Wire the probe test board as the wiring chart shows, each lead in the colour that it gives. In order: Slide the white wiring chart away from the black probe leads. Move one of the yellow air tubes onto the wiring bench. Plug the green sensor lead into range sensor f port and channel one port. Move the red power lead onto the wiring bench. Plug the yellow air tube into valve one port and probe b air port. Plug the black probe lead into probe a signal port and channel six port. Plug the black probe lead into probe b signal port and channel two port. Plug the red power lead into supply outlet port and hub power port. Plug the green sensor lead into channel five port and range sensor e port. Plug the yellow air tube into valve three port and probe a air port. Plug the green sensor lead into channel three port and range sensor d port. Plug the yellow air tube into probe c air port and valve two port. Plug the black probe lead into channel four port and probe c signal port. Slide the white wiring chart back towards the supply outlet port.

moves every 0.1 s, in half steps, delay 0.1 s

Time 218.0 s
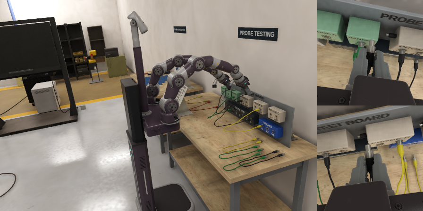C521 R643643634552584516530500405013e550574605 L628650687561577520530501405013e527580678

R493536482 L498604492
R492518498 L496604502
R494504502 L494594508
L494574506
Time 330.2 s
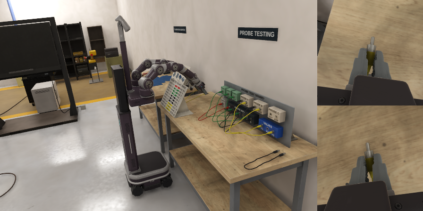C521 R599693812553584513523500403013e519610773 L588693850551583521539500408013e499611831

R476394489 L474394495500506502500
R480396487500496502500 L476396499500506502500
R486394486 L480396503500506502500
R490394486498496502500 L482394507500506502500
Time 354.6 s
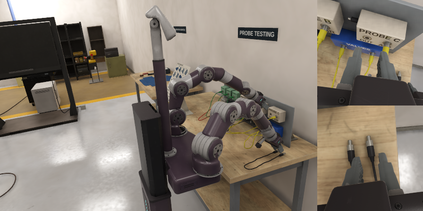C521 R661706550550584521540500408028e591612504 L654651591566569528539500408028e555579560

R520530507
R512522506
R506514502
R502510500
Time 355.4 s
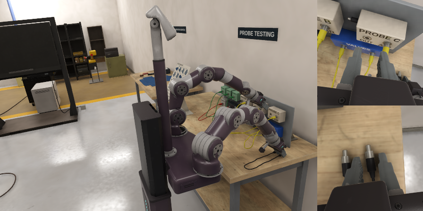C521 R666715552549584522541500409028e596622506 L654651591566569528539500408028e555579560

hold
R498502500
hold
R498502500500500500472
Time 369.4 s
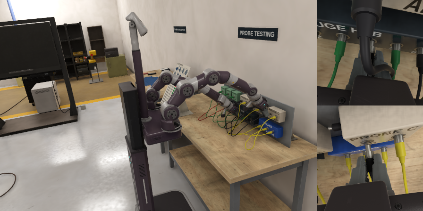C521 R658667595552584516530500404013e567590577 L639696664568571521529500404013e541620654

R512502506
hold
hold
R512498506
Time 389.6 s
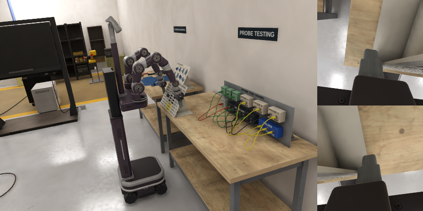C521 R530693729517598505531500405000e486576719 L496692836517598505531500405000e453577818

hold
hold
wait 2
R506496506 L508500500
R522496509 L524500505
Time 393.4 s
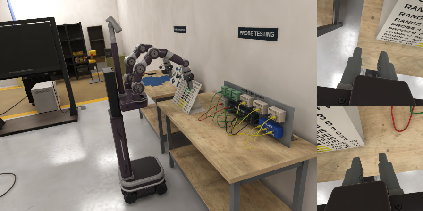C521 R553653731517598506531501405029e482567717 L516653848517598506531500405028e449567817

hold
L496498498
hold
hold
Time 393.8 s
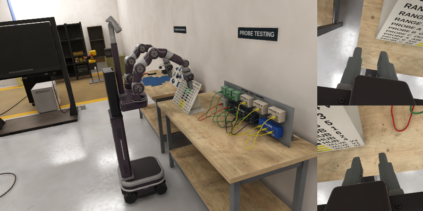C521 R553653731517598506531501405029e482567717 L516653848517598506531500405028e449567817

L498500498
hold
hold
hold
hold
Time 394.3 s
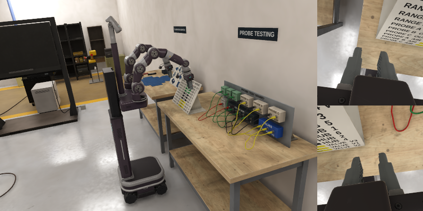C521 R553653731517598506531501405029e482567717 L516653847517598506531500405028e449567817

hold
hold
hold
hold
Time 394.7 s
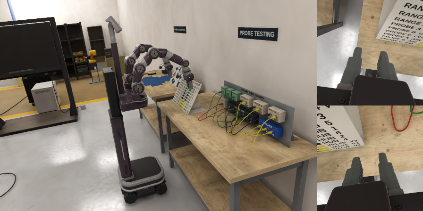C521 R553653731517598506531501405029e482567717 L516653847517598506531500405028e449567817

done
